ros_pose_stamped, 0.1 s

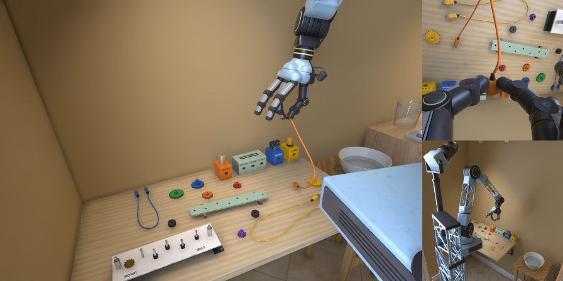R 530 151 324, -6 24 -97, -26 93 25, 9, tips 0 -17 175, 30 95 176, 0 15 177, -30 95 176. Camera -198 491 610, 90 -9 -43, -14 -99 -7
pose: {position: {x: 0.5304, y: 0.1508, z: 0.3244}, orientation: {x: 0.137, y: -0.983, z: -0.125, w: 0.016}}
gripper: {position: 0.0085}
thumb: {thumb_x: 0.0000, thumb_y: -0.0168, thumb_z: 0.1750}
index: {index_x: 0.0303, index_y: 0.0951, index_z: 0.1758}
middle: {middle_x: 0.0000, middle_y: 0.0150, middle_z: 0.1775}
ring: {ring_x: -0.0303, ring_y: 0.0951, ring_z: 0.1758}

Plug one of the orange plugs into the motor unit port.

pose: {position: {x: 0.5203, y: 0.1850, z: 0.2713}, orientation: {x: 0.154, y: -0.979, z: -0.129, w: 0.017}}
gripper: {position: 0.0000}
thumb: {thumb_x: 0.0000, thumb_y: 0.0077, thumb_z: 0.1637}
index: {index_x: 0.0303, index_y: 0.0948, index_z: 0.1759}
middle: {middle_x: 0.0000, middle_y: -0.0200, middle_z: 0.1585}
ring: {ring_x: -0.0303, ring_y: 0.0948, ring_z: 0.1759}
